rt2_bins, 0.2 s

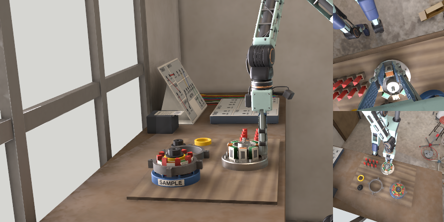R 366 178 67, 0 0 -100, -3 100 0, 28. Base. Camera 272 1652 495, 26 -95 -20, -97 -25 -6

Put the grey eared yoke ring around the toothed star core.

0 127 128 146 128 128 128 204 128 128 128
